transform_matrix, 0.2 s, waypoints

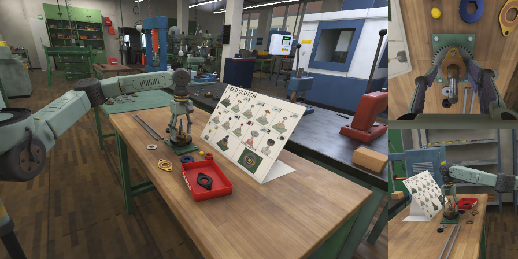R 771 174 934, 0 0 -100, -100 -6 0, 68. Base. Camera 406 -575 1304, 46 80 -39, 87 -49 4
matrix: 0.062 -0.998 0.004 0.771 -0.998 -0.062 -0.001 0.174 0.002 -0.003 -1.000 0.934; gripper: 0.068
base: 0.000 0.000 0.000

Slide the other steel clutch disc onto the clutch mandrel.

matrix: 0.061 -0.998 0.004 0.771 -0.998 -0.061 0.000 0.174 0.000 -0.004 -1.000 0.939; gripper: 0.069
